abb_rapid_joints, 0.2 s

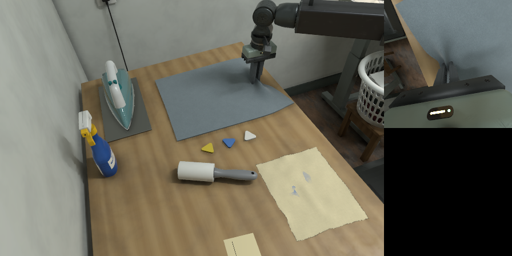R joints 38 213 2 -87 52, 644 -449 17, 6 0 -100, 100 0 6, 9. Torso joints 532. Camera 1074 332 709, -14 -67 -73, -95 30 -10
MoveAbsJ [37.9,213.0,2.2,-87.2,52.3], vmax, fine, tool0;
g_MoveTo 9.0;
Set_torso [531.8];

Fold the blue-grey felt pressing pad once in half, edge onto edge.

MoveAbsJ [39.8,182.1,8.0,-80.5,49.7], vmax, fine, tool0;
g_MoveTo 4.5;
